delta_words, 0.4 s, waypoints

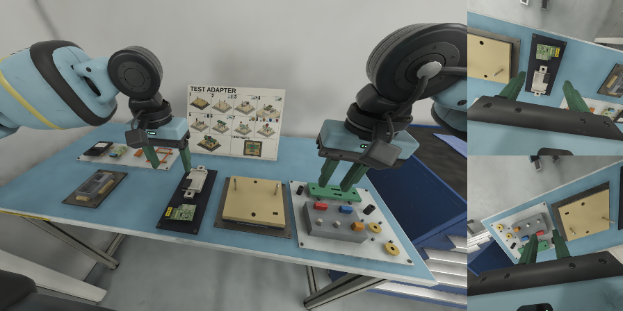R 200 241 202, 0 100 0, -96 0 29, 30. L -156 269 283, 0 100 -1, -99 0 15, 75. Base. Head 9 40. Camera 1319, 0 65 76, 100 0 0

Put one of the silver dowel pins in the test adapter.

R right 36 down 137 away 6 cw 7 close 7 L right 15 down 123 away 98 tipaway 0 B500500500
